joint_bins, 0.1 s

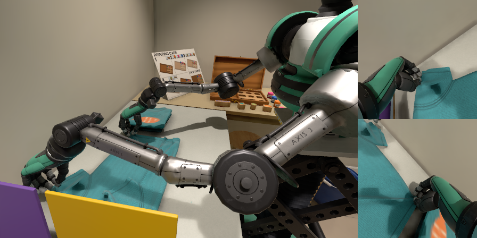R joints 50 9 -48 74 20 -64 27, 617 3 25, 2 0 -100, 95 30 2, 3, tips 14 42 121, 22 58 125, 4 62 124, -13 63 123, -30 62 110. L joints 49 27 -24 64 28 -59 12, 685 313 43, 4 0 -100, -100 -5 -4, 1, tips 15 -44 122, 22 -60 125, 4 -61 125, -13 -62 122, -28 -62 110. Torso joints 236. Base. Camera 307 592 438, 17 -87 -47, -98 -22 5

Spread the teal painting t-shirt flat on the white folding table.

130 127 128 126 129 126 128 113 128 126 128 127 130 128 128 133 128 128 127 127 128 128 128 132 126 127 123 130 127 124 105 128 128 128 128 126 128 128 125 128 128 129 127 128 128 128 128 128 128 128
